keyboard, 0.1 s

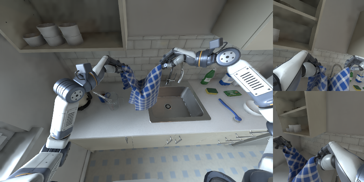R 122 245 376, -74 67 0, -28 -30 91, 0, tips 15 48 121, 18 59 125, 4 45 122, -12 48 122, -27 50 110. L -55 237 347, 80 46 39, 21 40 -89, 0, tips 14 -46 124, 22 -51 126, 3 -48 125, -13 -47 122, -28 -49 109. Head -3 48. Camera 1661, 0 75 66, 100 0 0

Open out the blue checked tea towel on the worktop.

-
